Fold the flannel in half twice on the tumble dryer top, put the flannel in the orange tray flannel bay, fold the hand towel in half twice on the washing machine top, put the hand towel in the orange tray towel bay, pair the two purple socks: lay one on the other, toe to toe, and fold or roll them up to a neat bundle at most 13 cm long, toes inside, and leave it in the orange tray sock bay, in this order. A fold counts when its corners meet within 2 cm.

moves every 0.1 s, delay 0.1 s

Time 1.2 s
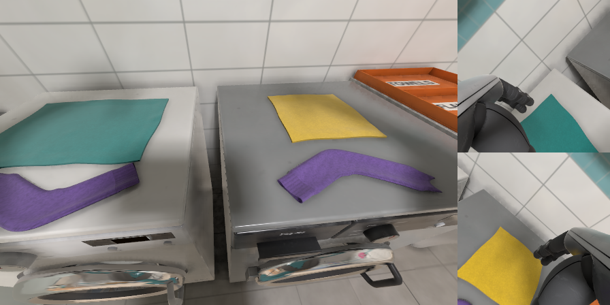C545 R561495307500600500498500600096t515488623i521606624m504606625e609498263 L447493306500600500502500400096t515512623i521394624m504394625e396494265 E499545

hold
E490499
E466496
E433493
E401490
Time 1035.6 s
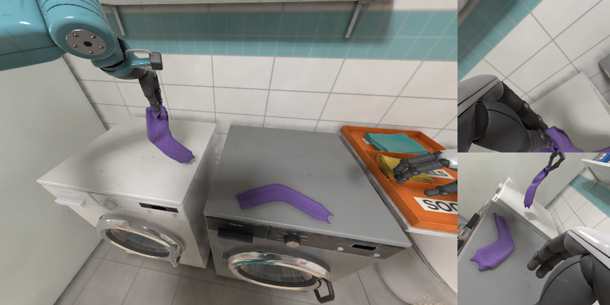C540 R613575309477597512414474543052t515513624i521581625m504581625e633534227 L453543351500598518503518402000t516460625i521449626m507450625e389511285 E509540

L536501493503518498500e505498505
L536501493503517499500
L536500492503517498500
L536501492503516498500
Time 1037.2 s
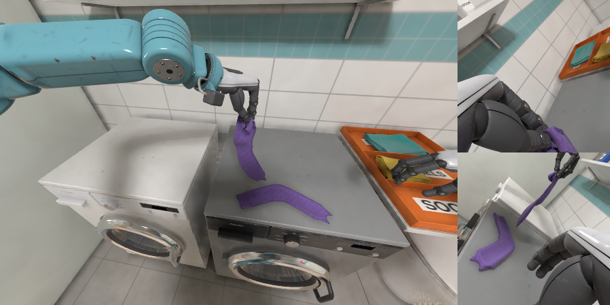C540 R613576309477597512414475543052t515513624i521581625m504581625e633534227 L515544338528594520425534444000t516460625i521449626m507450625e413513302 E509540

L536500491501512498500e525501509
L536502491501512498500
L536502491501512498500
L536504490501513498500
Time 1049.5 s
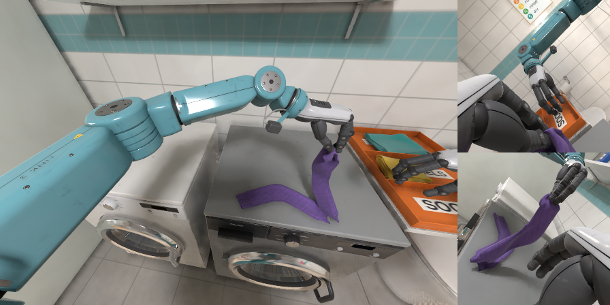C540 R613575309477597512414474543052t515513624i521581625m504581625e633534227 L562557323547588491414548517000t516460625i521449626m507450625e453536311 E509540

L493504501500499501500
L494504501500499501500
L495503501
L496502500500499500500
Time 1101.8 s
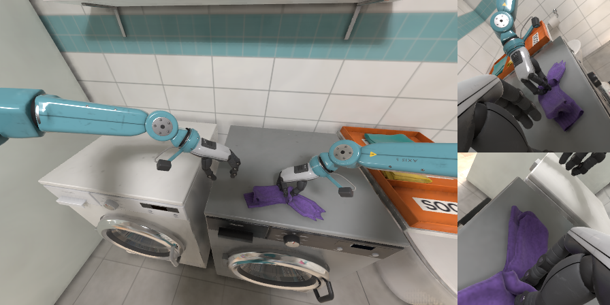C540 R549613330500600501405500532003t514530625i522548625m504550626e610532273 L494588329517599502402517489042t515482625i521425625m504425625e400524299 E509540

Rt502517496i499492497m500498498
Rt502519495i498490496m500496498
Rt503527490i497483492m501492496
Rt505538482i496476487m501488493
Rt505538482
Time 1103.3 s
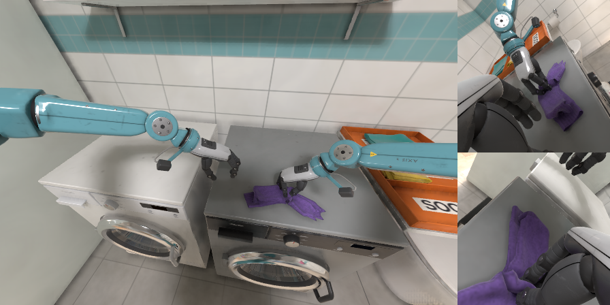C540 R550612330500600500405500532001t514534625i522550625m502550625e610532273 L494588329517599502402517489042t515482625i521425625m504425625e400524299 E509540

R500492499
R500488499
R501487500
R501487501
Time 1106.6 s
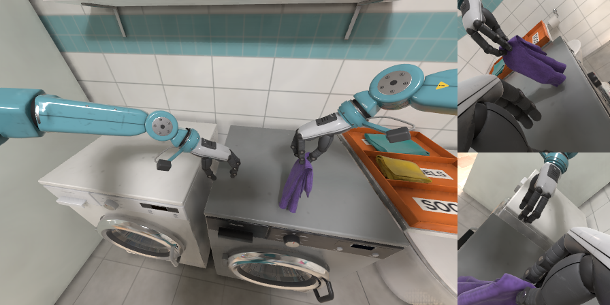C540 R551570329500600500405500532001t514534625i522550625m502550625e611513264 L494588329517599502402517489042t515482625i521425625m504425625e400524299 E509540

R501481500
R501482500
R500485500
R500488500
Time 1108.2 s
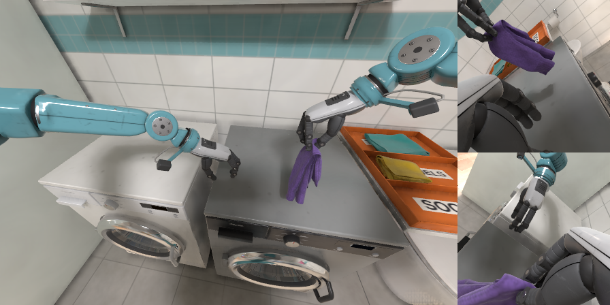C540 R552560329500600499405500532001t514534625i522550625m502550625e610509263 L494588329517599502402517489042t515482625i521425625m504425625e400524299 E509540

R500500501
hold
hold
hold
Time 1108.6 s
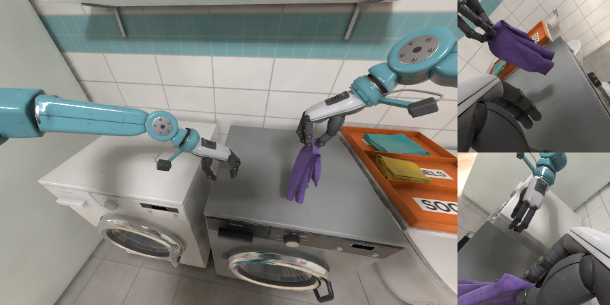C540 R552560329500600499405500532001t514534625i522550625m502550625e610509263 L494588329517599502402517489042t515482625i521425625m504425625e400524299 E509540

hold
hold
hold
hold
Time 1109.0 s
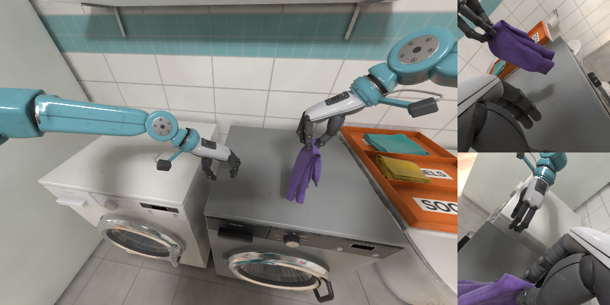C540 R552560329500600499405500532001t514534625i522550625m502550625e610509263 L494588329517599502402517489042t515482625i521425625m504425625e400524299 E509540

hold
hold
B500491500
B501476500
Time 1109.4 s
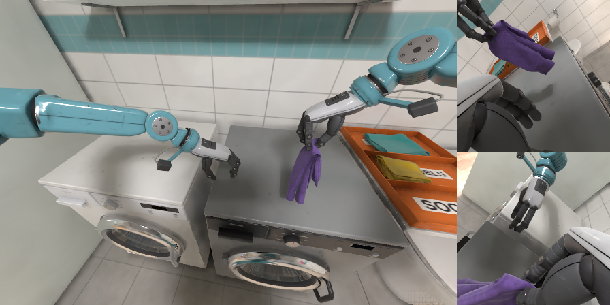C540 R552560329500600499405500532001t514534625i522550625m502550625e611509263 L495588329517598502402517489042t515482625i521425625m504425625e401524299 E509540

B501462500
B501455500
B501458500
B501470500
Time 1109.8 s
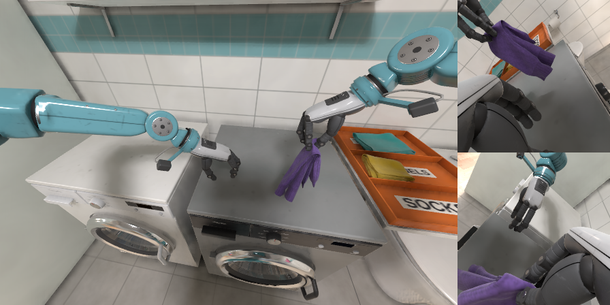C540 R552560329500600499405500532001t514534625i522550625m502550625e610509263 L494588329517599502402517489042t515482625i521425625m504425625e399524299 E509540

B500487500
hold
hold
B500500500
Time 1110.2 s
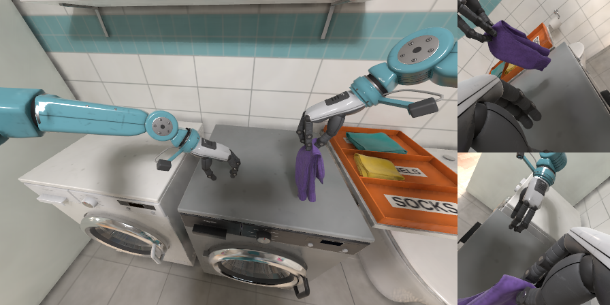C540 R552560329500600499405500532001t514534625i522550625m502550625e611509263 L495588329517599502402517489042t515482625i521425625m504425625e401524299 E509540

B500498500
B500497500
B501496500
R499500500 B501495500
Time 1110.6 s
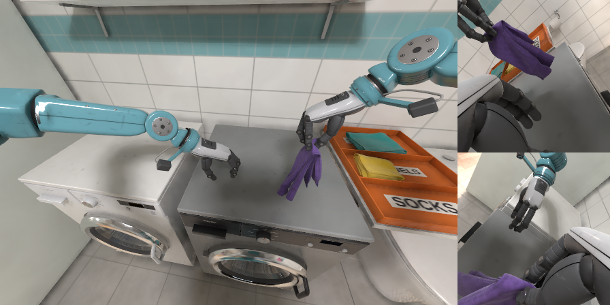C540 R552560329500600499405500532001t514534625i522550625m502550625e610509263 L494588329517599502402517489042t515482625i521425625m504425625e400524299 E509540

B500495500
B500495500
B500494500
B500494500
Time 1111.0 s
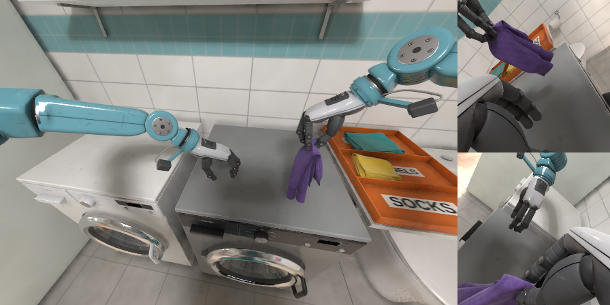C540 R552560329500600499405500532001t514534625i522550625m502550625e610509263 L494588329517599502402517489042t515482625i521425625m504425625e400524299 E509540

B500493500
B500493500
B500492500
B500492500
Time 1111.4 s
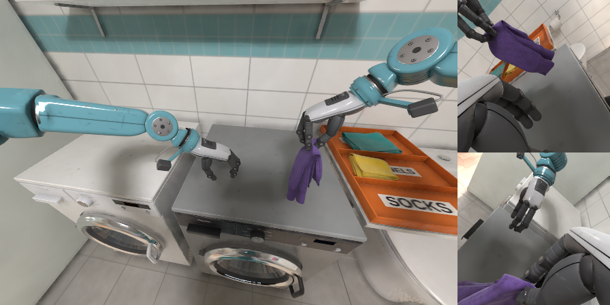C540 R552560329500600499405500532001t514534625i522550625m502550625e610509263 L494588329517599502402517489042t515482625i521425625m504425625e400524299 E509540

B500491500
B500491500
B501491500
B501491499
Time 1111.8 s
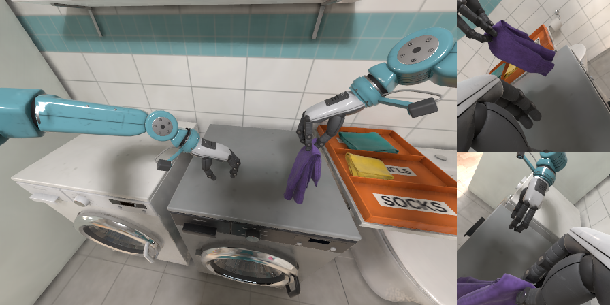C540 R552560329500600499405500532001t514534625i522550625m502550625e610509263 L494588329517599502402517489042t515482625i521425625m504425625e400524299 E509540

B500490500
B500490500
B500490500
B500489500
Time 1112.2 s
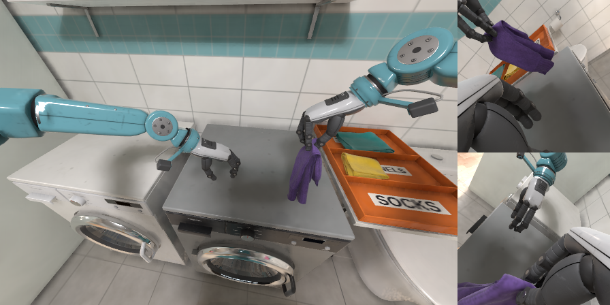C540 R552560329500600499405500532001t514534625i522550625m502550625e610509263 L494588329517599502402517489042t515482625i521425625m504425625e400524299 E509540

B500489500
B501489500
B501489500
B500489500
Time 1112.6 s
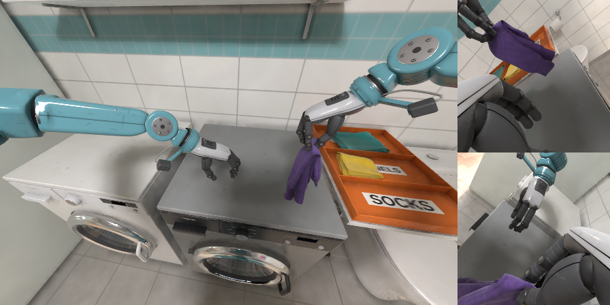C540 R552560329500600499405500532001t514534625i522550625m502550625e610509263 L494588329517599502402517489042t515482625i521425625m504425625e400524299 E509540

B500489500
B500490500
B500490500
B500489500
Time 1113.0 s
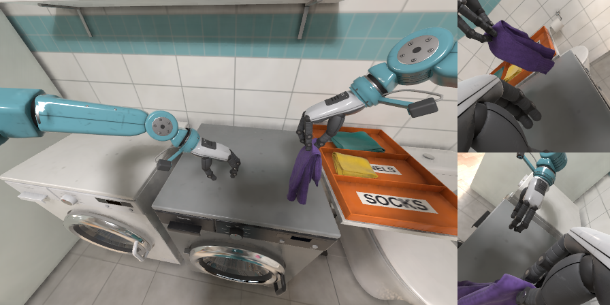C540 R552560329500600499405500532001t514534625i522550625m502550625e610509263 L494588329517599502402517489042t515482625i521425625m504425625e400524299 E509540

B501489500
B501490500
B500490500
B500490500
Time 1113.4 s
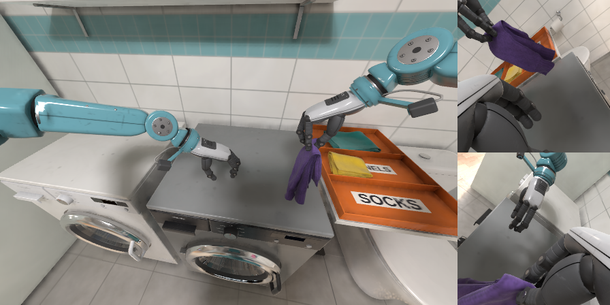C540 R552560329500600499405500532001t514534625i522550625m502550625e610509263 L494588329517599502402517489042t515482625i521425625m504425625e400524299 E509540

B500490500
B500491500
B500491500
B500492500
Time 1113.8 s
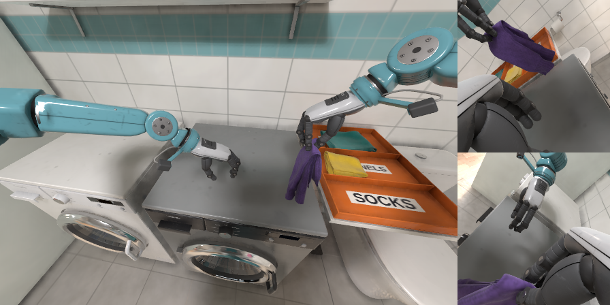C540 R552560329500600499405500532001t514534625i522550625m502550625e610509263 L494588329517599502402517489042t515482625i521425625m504425625e400524299 E509540

B500492500
B501492500
B501493500
B500493500
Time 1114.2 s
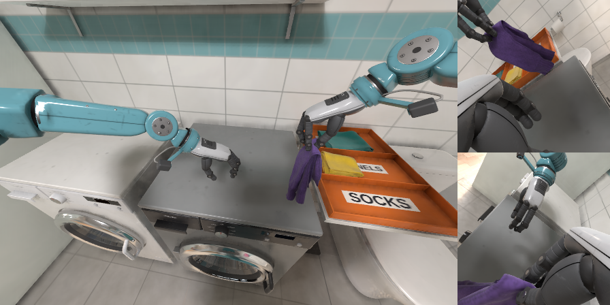C540 R552560329500600499405500532001t514534625i522550625m502550625e610509263 L494588329517599502402517489042t515482625i521425625m504425625e400524299 E509540

B500494500
B500494500
B500495500
B500495500
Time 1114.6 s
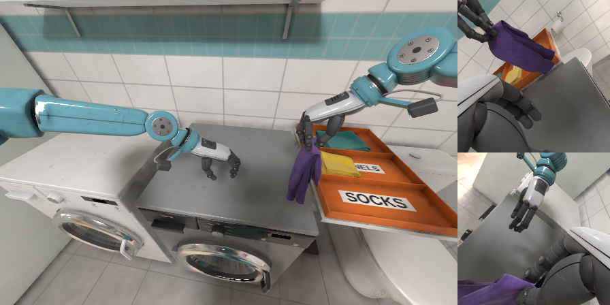C540 R552560329500600499405500532001t514534625i522550625m502550625e610509263 L494588329517599502402517489042t515482625i521425625m504425625e400524299 E509540

B500496500
B500497500
B500498500
B500498500
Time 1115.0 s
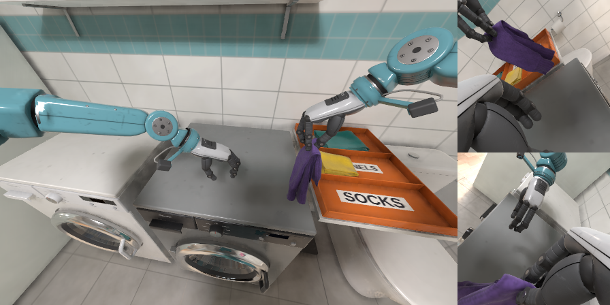C540 R552560329500600499405500532001t514534625i522550625m502550625e610509263 L494588329517599502402517489042t515482625i521425625m504425625e400524299 E509540

hold
B500499500
B500497500
B501487500
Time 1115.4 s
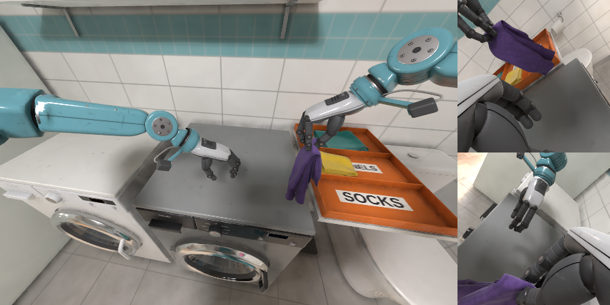C540 R552560329500600499405500532001t514534625i522550625m502550625e611509263 L494588329517599502402517489042t515482625i521425625m504425625e400524299 E509540

B501472499
B501459499
B501456500
B501462500
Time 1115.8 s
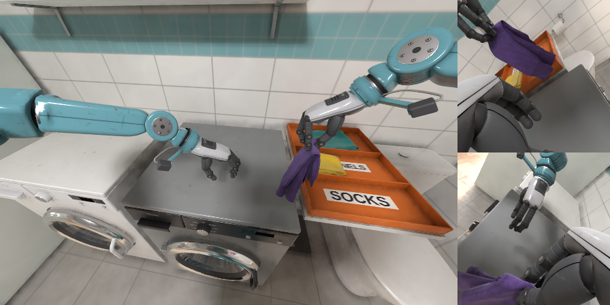C540 R552560329500600499405500532001t514534625i522550625m502550625e609509263 L494588329517599502402517489042t515482625i521425625m504425625e399524299 E509540

B501477500
hold
hold
B499501500
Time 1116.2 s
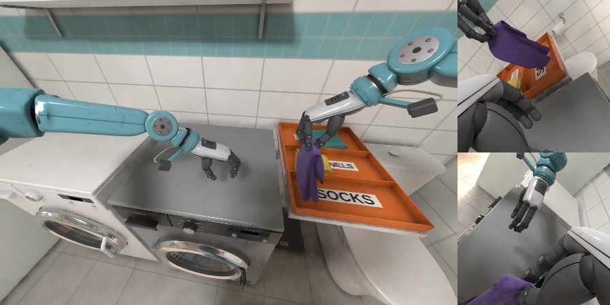C540 R552560329500600499405500532001t514534625i522550625m502550625e610509263 L494588329517599502402517489042t515482625i521425625m504425625e400524299 E509540

hold
B500497500
B501496500
B500496500
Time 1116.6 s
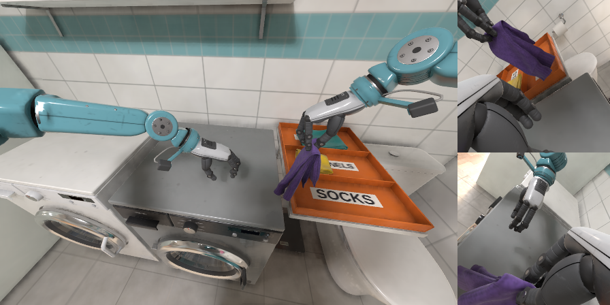C540 R552560329500600499405500532001t514534625i522550625m502550625e610509263 L494588329517599502402517489042t515482625i521425625m504425625e400524299 E509540

B500496500
B500495500
B500494500
B500494500
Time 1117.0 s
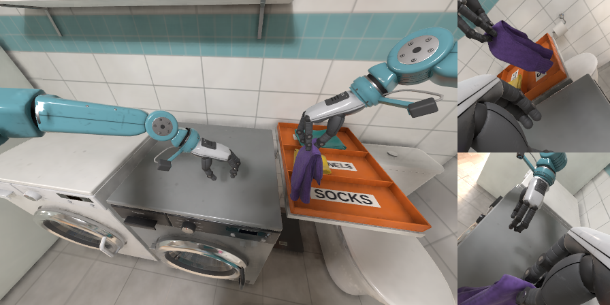C540 R552560329500600499405500532001t514534625i522550625m502550625e610509263 L494588329517599502402517489042t515482625i521425625m504425625e400524299 E509540

B500493500
B500493500
B501493500
B501492500
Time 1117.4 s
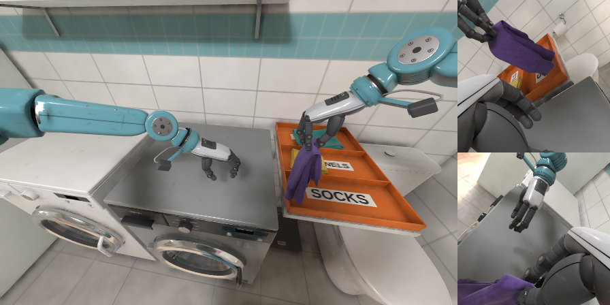C540 R552560329500600499405500532001t514534625i522550625m502550625e610509263 L494588329517599502402517489042t515482625i521425625m504425625e400524299 E509540

B500492500
B500491500
B500491500
B500491500
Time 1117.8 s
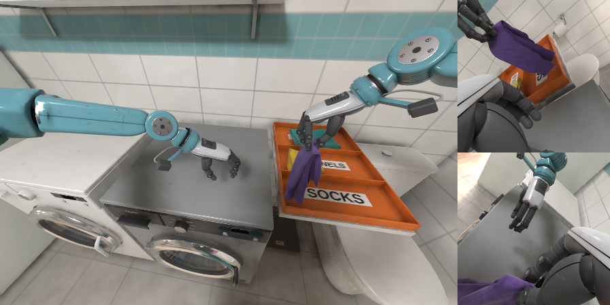C540 R552560329500600499405500532001t514534625i522550625m502550625e610509263 L494588329517599502402517489042t515482625i521425625m504425625e400524299 E509540

B500490500
B500490500
B501490500
B501490500
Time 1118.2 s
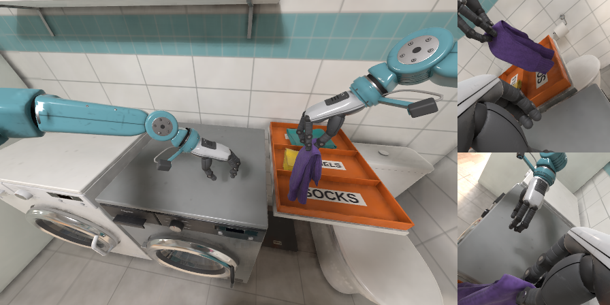C540 R552560329500600499405500532001t514534625i522550625m502550625e610509263 L494588329517599502402517489042t515482625i521425625m504425625e400524299 E509540

B500489500
B500489500
B500489500
B500489500
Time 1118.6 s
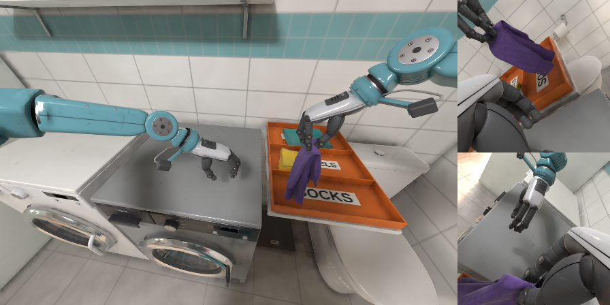C540 R552560329500600499405500532001t514534625i522550625m502550625e610509263 L494588329517599502402517489042t515482625i521425625m504425625e400524299 E509540

B500489500
B501489500
B501489500
B500490500
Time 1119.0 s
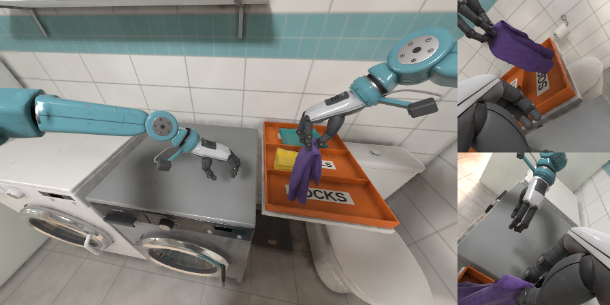C540 R552560329500600499405500532001t514534625i522550625m502550625e610509263 L494588329517599502402517489042t515482625i521425625m504425625e400524299 E509540

B500490500
B500490500
B500489500
B500490500
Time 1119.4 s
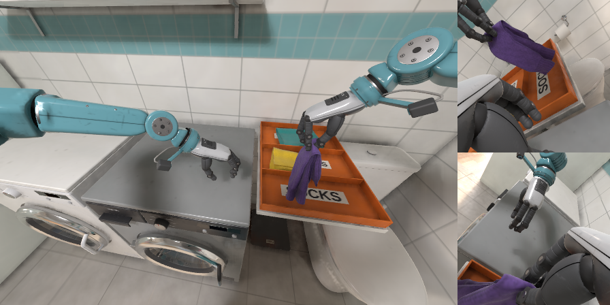C540 R552560329500600499405500532001t514534625i522550625m502550625e610509263 L494588329517599502402517489042t515482625i521425625m504425625e400524299 E509540

B501490500
B501491500
B500491500
B500491500
